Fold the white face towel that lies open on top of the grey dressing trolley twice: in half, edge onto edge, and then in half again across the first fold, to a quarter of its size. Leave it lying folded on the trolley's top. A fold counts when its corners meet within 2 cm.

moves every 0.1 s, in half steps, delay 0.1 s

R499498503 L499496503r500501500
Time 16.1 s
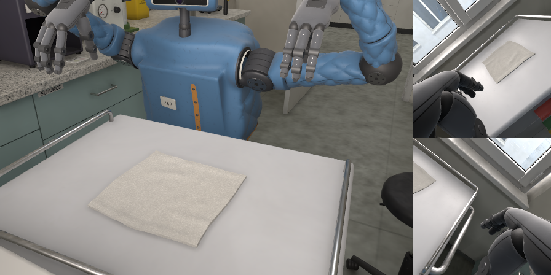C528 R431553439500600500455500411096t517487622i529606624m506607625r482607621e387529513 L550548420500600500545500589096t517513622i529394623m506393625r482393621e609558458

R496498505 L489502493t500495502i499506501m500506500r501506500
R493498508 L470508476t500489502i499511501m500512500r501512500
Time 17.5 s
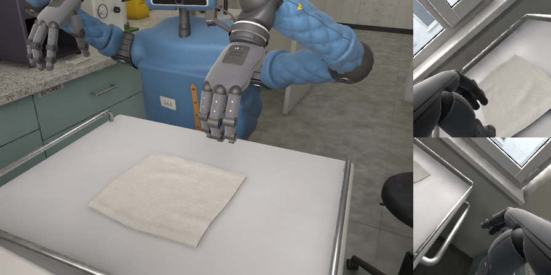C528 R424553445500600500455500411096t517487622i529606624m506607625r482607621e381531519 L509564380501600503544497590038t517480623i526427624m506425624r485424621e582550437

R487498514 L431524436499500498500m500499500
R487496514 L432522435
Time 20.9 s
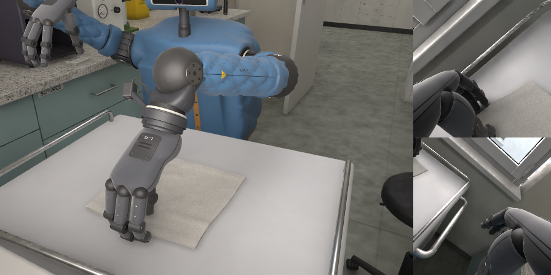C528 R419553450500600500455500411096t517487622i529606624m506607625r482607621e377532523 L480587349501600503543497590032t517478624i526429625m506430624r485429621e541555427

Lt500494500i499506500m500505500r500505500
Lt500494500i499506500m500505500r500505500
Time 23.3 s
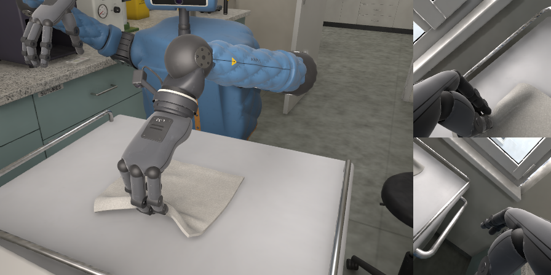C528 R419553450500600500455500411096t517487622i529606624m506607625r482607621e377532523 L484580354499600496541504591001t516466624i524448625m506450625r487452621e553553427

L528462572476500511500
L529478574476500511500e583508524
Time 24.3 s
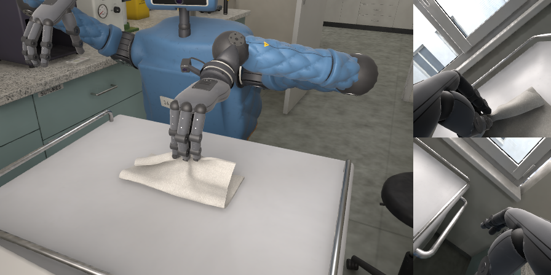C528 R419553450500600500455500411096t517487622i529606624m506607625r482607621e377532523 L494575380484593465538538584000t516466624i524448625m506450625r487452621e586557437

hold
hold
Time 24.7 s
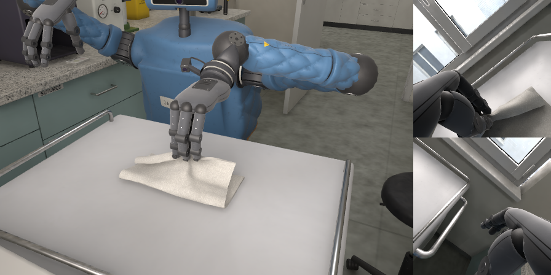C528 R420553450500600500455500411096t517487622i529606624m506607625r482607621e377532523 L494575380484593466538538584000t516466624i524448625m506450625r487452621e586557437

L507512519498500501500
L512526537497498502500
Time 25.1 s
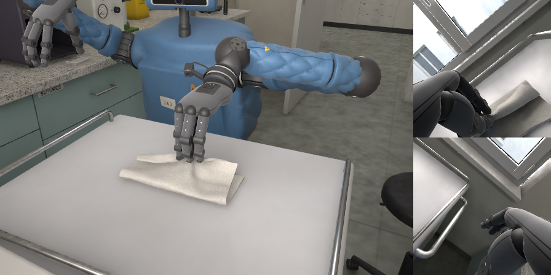C528 R420553450500600500455500411096t517487622i529606624m506607625r482607621e377532523 L496580385484592464537539584000t516466624i524448625m506450625r487452621e590560439

L504520514502500499500
L502512508503500498500
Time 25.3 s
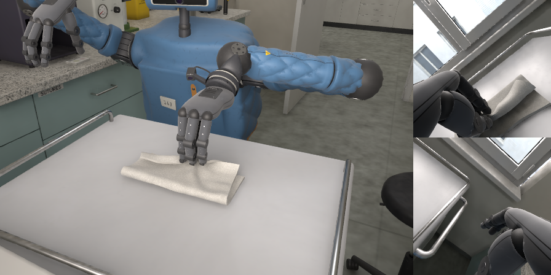C528 R420553450500600500455500411096t517487622i529606624m506607625r482607621e377532523 L497582387484592464537539584000t516466624i524448625m506450625r487452621e591561439

L500504504
hold
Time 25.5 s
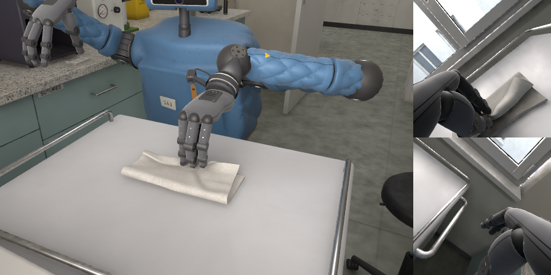C528 R419553450500600500455500411096t517487622i529606624m506607625r482607621e377532523 L497583387485593466537538585000t516466624i524448625m506450625r487452621e591561439

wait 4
L500494504
hold
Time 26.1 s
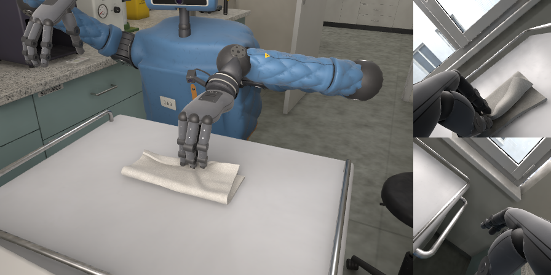C528 R419553450500600500455500411096t517487622i529606624m506607625r482607621e377532523 L497583387485593466537538585000t516466624i524448625m506450625r487452621e591561439

hold
hold
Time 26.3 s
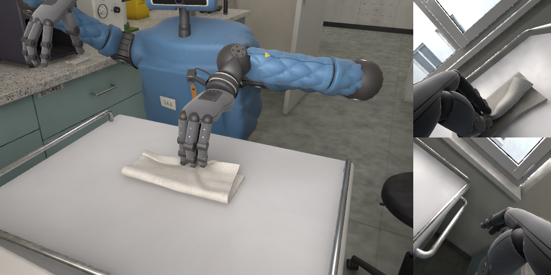C528 R419553450500600500455500411096t517487622i529606624m506607625r482607621e377532523 L497583387485593466537538585000t516466624i524448625m506450625r487452621e591561439

L499494503t502487496i499508497m500504498r500498500
L499492503t501499499i500496500m500492500r499490501
L499490503t500512500i502483500m500481500r498480501
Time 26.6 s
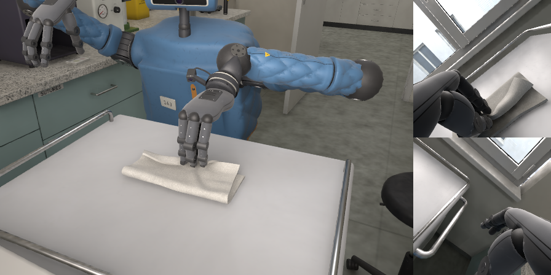C528 R419553450500600500455500411096t517487622i529606624m506607625r482607621e377532523 L497583387485593466537538585002t517465624i524446626m506448625r487449622e591561439

L499488503t500517500i502480500m500478501r498479500
L501482506502500499500t500516500i502483499m500486499
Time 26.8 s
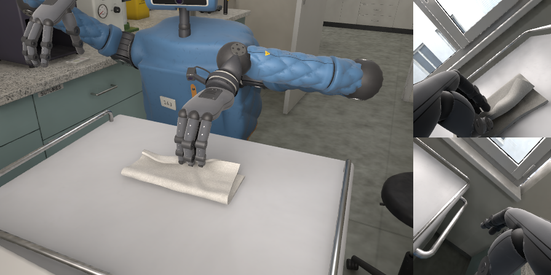C528 R419553450500600500455500411096t517487622i529606624m506607625r482607621e377532523 L497582387485593466537538585025t517475624i525434626m506433626r486434622e590560439

L503476510505500497500t500508500i501490499m500491499r499492499
L507470519509500495500i500496499m500496499r499494499
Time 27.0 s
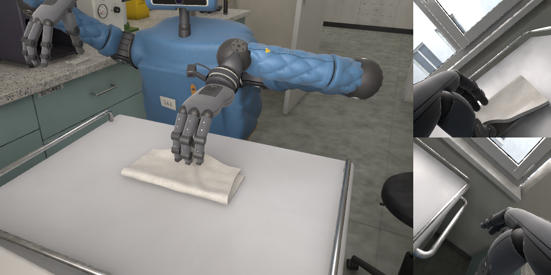C528 R419553450500600500455500411096t517487622i529606624m506607625r482607621e377532523 L497580388485593467537536585038t517481624i526427625m506428625r485429622e590560439

L510468529515500494500
L516464535518500492500
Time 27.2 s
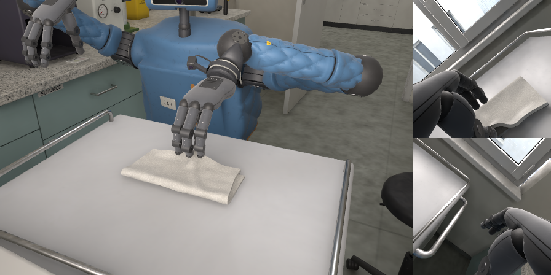C528 R419553450500600500455500411096t517487622i529606624m506607625r482607621e377532523 L498577390487595471538532587042t517483624i526424625m506424625r485425621e590558439

L516460539520500491500
L512452532520500491500e485464502
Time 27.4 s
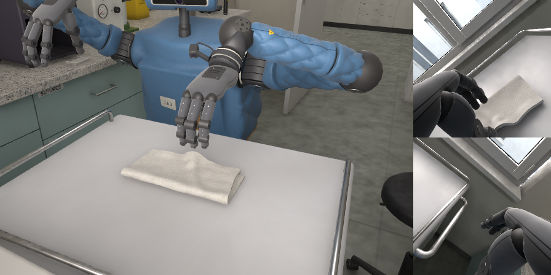C528 R420553450500600500455500411096t517487622i529606624m506607625r482607621e377532523 L501573395491597479539523589042t517483624i526424624m506424625r485424621e589555440

L507448519520500491500
L503464510513500495500
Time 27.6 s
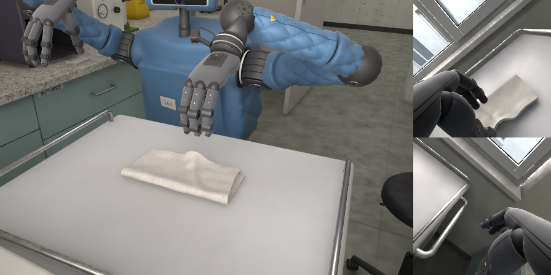C528 R419553450500600500455500411096t517487622i529606624m506607625r482607621e377532523 L502567397494599487540514591042t517483624i526424624m506424625r485424621e587550440

R499498503
hold
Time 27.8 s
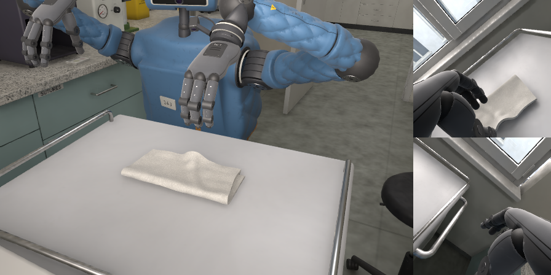C528 R419553450500600500455500411096t517487622i529606624m506607625r482607621e377532523 L502566398495599489540512591042t517483624i526424624m506424625r485424621e586550440

hold
L501498495500484500500
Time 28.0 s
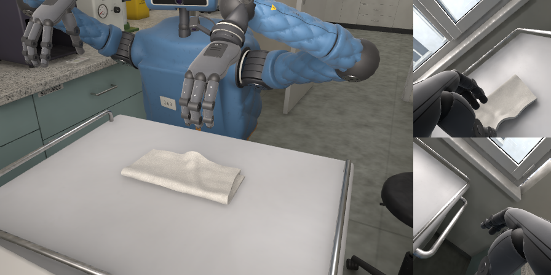C528 R419553450500600500455500411096t517487622i529606624m506607625r482607621e377532523 L502566398495599489540512591042t517483624i526424624m506424625r485424621e586550440

L504502484503464501500
L508504474506448503500
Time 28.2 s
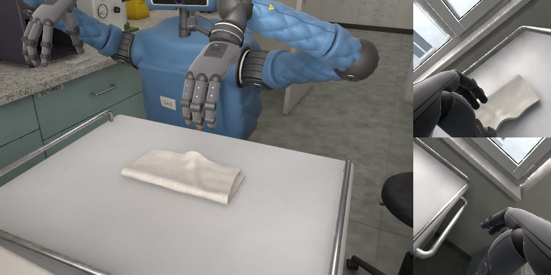C528 R420553450500600500455500411096t517487622i529606624m506607625r482607621e377532523 L502566397495599489532512594042t517483624i526424624m506424625r485424621e586549440

L511506471509438504500
L511506468508432502500e449478483
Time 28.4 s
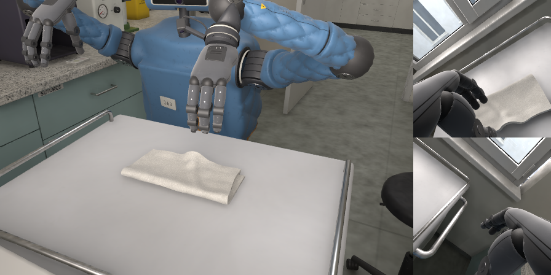C528 R419553450500600500455500411096t517487622i529606624m506607625r482607621e377532523 L503567392496600492505508600042t517483624i526424624m506424625r485424621e580547437

L510506466508432502500e445476485
L511506468506432503500e441478486
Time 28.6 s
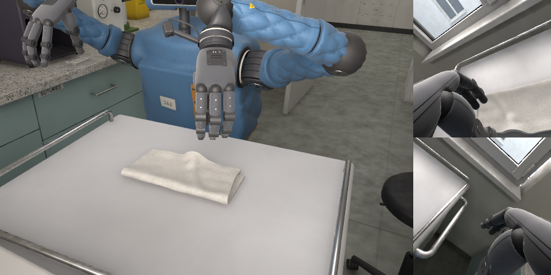C528 R419553450500600500455500411096t517487622i529606624m506607625r482607621e377532523 L504568390497600494486505599042t517483624i526424624m506424625r485424621e577545437

L511508468508432502500e439472491
L511506468508434502500e435460499
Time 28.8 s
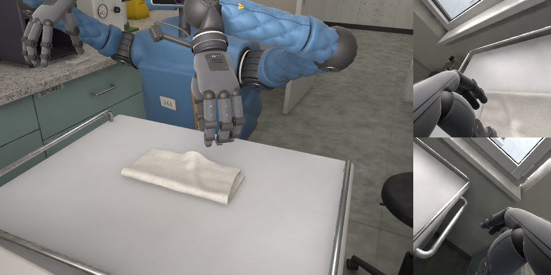C528 R419553450500600500455500411096t517487622i529606624m506607625r482607621e377532523 L506570385497600498455500589042t517483624i526424624m506424625r485424621e568541435

L511504468506434503500e430456503
L511506468506432503500e427462505
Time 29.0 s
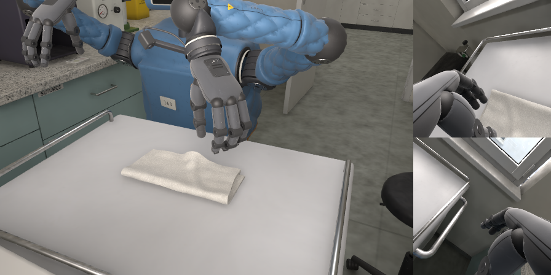C528 R419553450500600500455500411096t517487622i529606624m506607625r482607621e377532523 L507571381496600500434497575042t517483624i526424624m506424625r485424621e562536436

L512504470505434501500e422482497
L511502475505448501500e433504488
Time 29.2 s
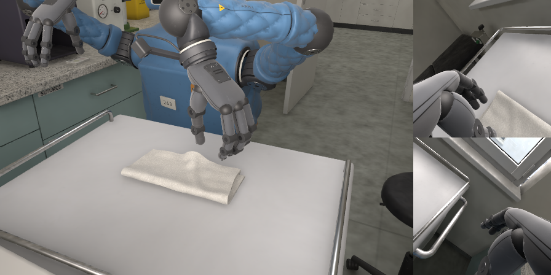C528 R419553450500600500455500411096t517487622i529606624m506607625r482607621e377532523 L508571378495600501421495561042t517483624i526424624m506424625r485424621e558534436

L509504483505464501500e452512489
L505500493501480502500
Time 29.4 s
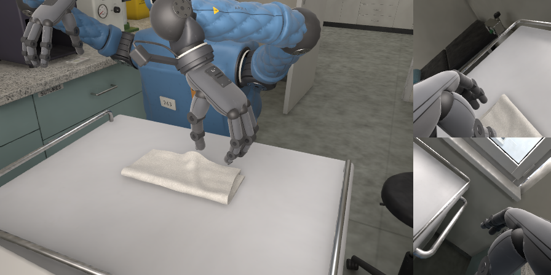C528 R419553450500600500455500411096t517487622i529606624m506607625r482607621e377532523 L509572375494600503410493543042t517483624i526424624m506424625r485424621e549534435

hold
hold
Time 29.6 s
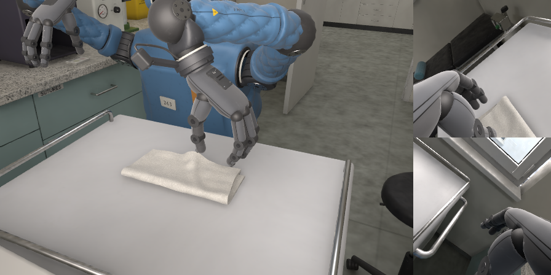C528 R419553450500600500455500411096t517487622i529606624m506607625r482607621e377532523 L509572375493600503409493540042t517483624i526424624m506424625r485424621e549535435

hold
hold
hold
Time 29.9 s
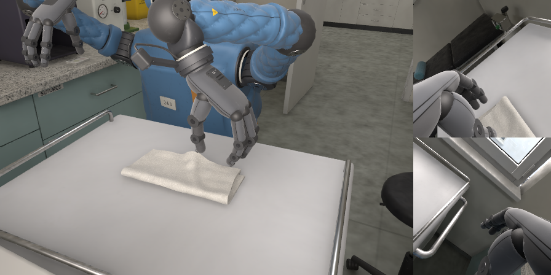C528 R419553450500600500455500411096t517487622i529606624m506607625r482607621e377532523 L509572375493600502409493540042t517483624i526424624m506424625r485424621e549535435

L502498503
hold
hold
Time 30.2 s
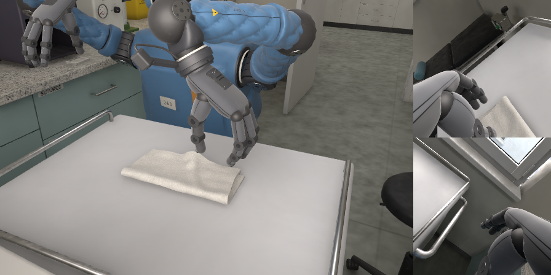C528 R419553450500600500455500411096t517487622i529606624m506607625r482607621e377532523 L509572375493600502409493541042t517483624i526424624m506424625r485424621e549535435

L501498502
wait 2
L510512501
L518528499
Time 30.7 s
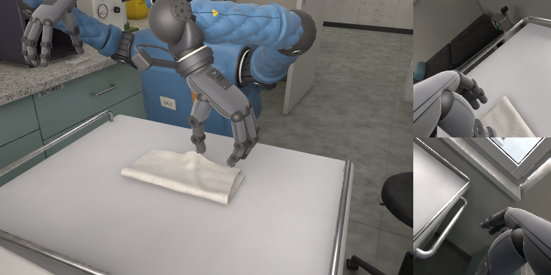C528 R419553450500600500455500411096t517487622i529606624m506607625r482607621e377532523 L510572375493600502409493541042t517483624i526424624m506424625r485424621e549535435

L521540500502500499500
L516544500
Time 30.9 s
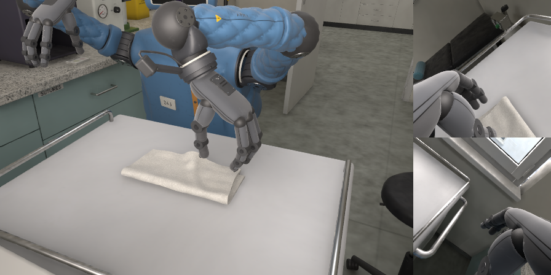C528 R419553450500600500455500411096t517487622i529606624m506607625r482607621e377532523 L512577374494600502409493541042t517483624i526424624m506424625r485424621e552537434

L512538500
L507530500
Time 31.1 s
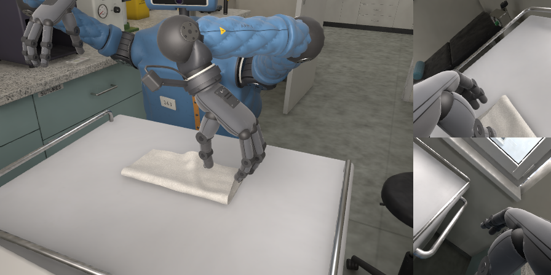C528 R419553450500600500455500411096t517487622i529606624m506607625r482607621e377532523 L513582374494600503409493541042t517483624i526424624m506424625r485424621e554539433

L502522503
L499518503
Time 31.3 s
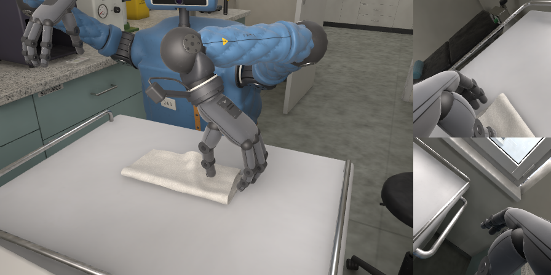C528 R419553450500600500455500411096t517487622i529606624m506607625r482607621e377532523 L514584374494600503409493541042t517483624i526424624m506424625r485424621e555540433

L499510503
Lt500499500
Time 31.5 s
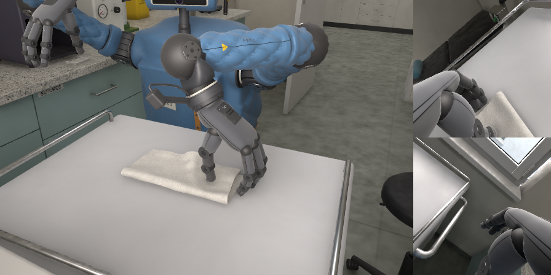C528 R419553450500600500455500411096t517487622i529606624m506607625r482607621e377532523 L514586374494600503409493541042t516483624i526424624m506424625r485424621e555541432

hold
L501504502
Lt501496499i500502500m500503500r500502500
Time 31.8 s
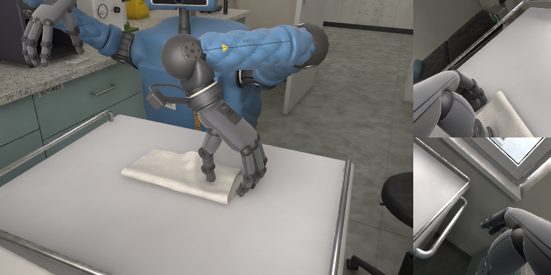C528 R419553450500600500455500411096t517487622i529606624m506607625r482607621e377532523 L514586374494600503409493541042t516483624i526424624m506424625r485424621e555541432

Lt501494500i500504500m500505500r500505500
Lm500505500
Li500504500m500505500r500505500
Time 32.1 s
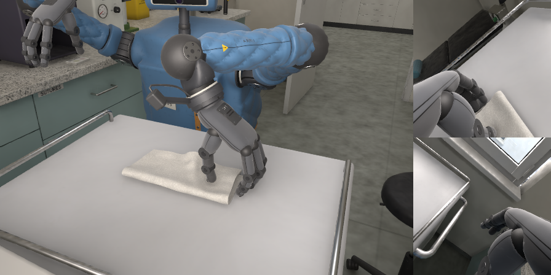C528 R419553450500600500455500411096t517487622i529606624m506607625r482607621e377532523 L514586374494600503409493541037t517480624i526426624m506428625r485427621e555541432

Lt500495500i500504500m500505500r500504500
Lt500495500i500504500m500505500r500505500
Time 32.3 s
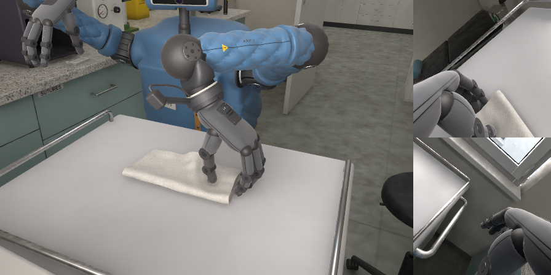C528 R419553450500600500455500411096t517487622i529606624m506607625r482607621e377532523 L514586374493600503409493541033t517479624i526428624m506431625r485430621e555541432

Lt500494500i500504500m500505500r500504500
Lt500494500i500504500m500505500r500504500
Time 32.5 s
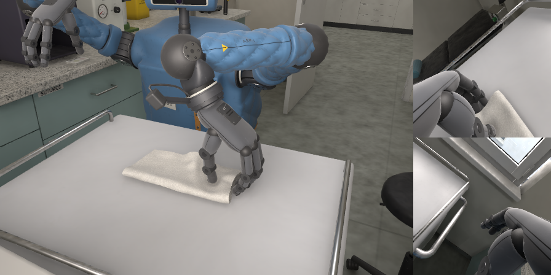C528 R419553450500600500455500411096t517487622i529606624m506607625r482607621e377532523 L514586374493600503409493541030t516478624i526430624m506433625r486432621e555541432

Lt501493499i500504500m500505500r500504500
Lt501493499i500504500m500505500r500504500
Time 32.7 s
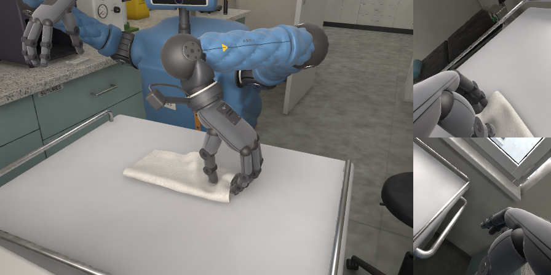C528 R419553450500600500455500411096t517487622i529606624m506607625r482607621e377532523 L514586374493600503409493541026t516476624i525433624m506436625r486435621e555541432

Lt501493499i500504500m500505499r500505500
Li500504500m500506500r500505500
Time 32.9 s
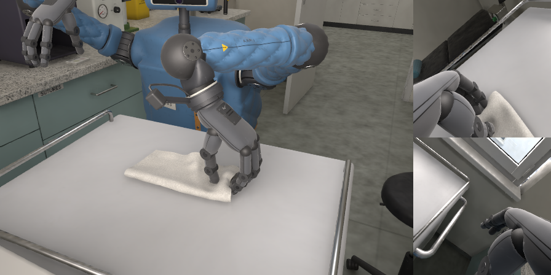C528 R419553450500600500455500411096t517487622i529606624m506607625r482607621e377532523 L514586374493600503409493541019t516473624i525436624m506440625r486438621e555541432

Lt500495500i500504500m500505500r500505500
Lt501500500i500505500m500505500r500505500
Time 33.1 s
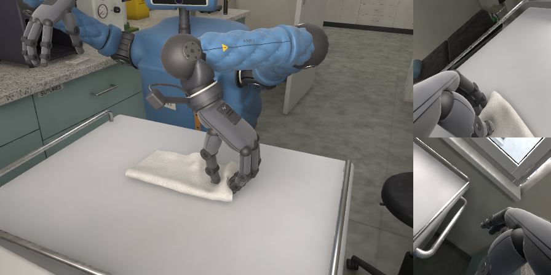C528 R419553450500600500455500411096t517487622i529606624m506607625r482607621e377532523 L514586374493600503409493541016t516472624i525437625m506442625r486440621e555541432

Li500505500m500506500r500505500
Li500505500m500506500r500505500
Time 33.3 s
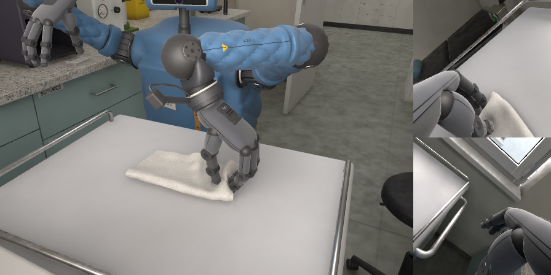C528 R419553450500600500455500411096t517487622i529606624m506607625r482607621e377532523 L514586374493600503409493541012t516472624i525441625m506446625r487444621e555541432

Li499505500m500506500r500505500
Lt500499500i499506500r500505500
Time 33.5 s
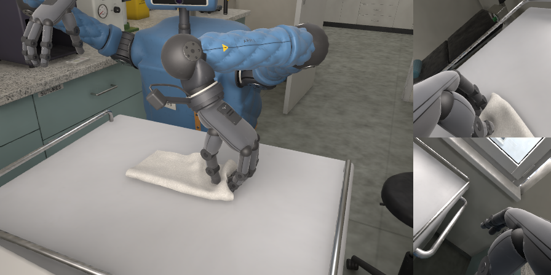C528 R419553450500600500455500411096t517487622i529606624m506607625r482607621e377532523 L514586374493600503409493541011t517473624i524443625m506448625r487446621e555541432

Li499506500m500503499r500505500
Li499507499
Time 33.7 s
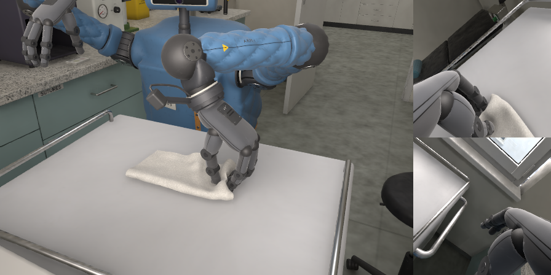C528 R419553450500600500455500411096t517487622i529606624m506607625r482607621e377532523 L514586374493600503409493541008t516473624i524446625m506451626r487450621e555541432

Lt501493499i500504498m500503498
Lt501488498i500506498m500504498
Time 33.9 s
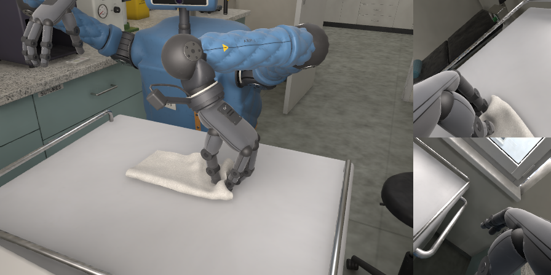C528 R419553450500600500455500411096t517487622i529606624m506607625r482607621e377532523 L514586374493600503409493541007t516473624i524448625m506451625r487452621e555541432

Lt502482496i499507497m500505498
Lm500505498
